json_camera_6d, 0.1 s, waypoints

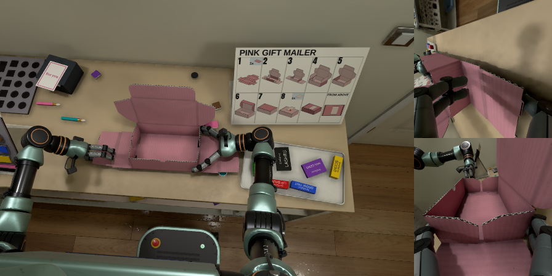R -39 34 1004, -95 11 28, 6 -84 53, 126, tips 0 -86 138, 12 77 143, -12 78 143. L -344 71 1003, 72 29 63, -69 21 69, 50, tips 0 35 134, 12 -32 134, -12 -32 134. Base. Camera 1004, 0 -34 -94
{"right": {"position": [-0.039, 0.034, 1.004], "rotation": [-0.293, -0.525, -0.799, 0.060, -0.844, 0.532], "gripper": 0.126, "thumb": [0.000, -0.086, 0.138], "index": [0.012, 0.077, 0.143], "middle": [-0.012, 0.078, 0.143]}, "left": {"position": [-0.344, 0.071, 1.003], "rotation": [-0.062, 0.934, -0.351, -0.693, 0.213, 0.688], "gripper": 0.050, "thumb": [0.000, 0.035, 0.134], "index": [0.012, -0.032, 0.134], "middle": [-0.012, -0.032, 0.134]}, "base": [0.000, 0.000, 0.000]}

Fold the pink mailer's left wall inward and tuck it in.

{"right": {"position": [-0.039, 0.042, 1.010], "rotation": [-0.301, -0.461, -0.835, 0.062, -0.883, 0.465], "gripper": 0.126, "thumb": [0.000, -0.070, 0.145], "index": [0.012, 0.064, 0.148], "middle": [-0.012, 0.066, 0.147]}, "left": {"position": [-0.359, 0.066, 1.005], "rotation": [-0.066, 0.935, -0.348, -0.654, 0.223, 0.723], "gripper": 0.034, "thumb": [0.000, 0.027, 0.129], "index": [0.012, -0.023, 0.131], "middle": [-0.012, -0.023, 0.131]}, "base": [0.000, 0.000, 0.000]}
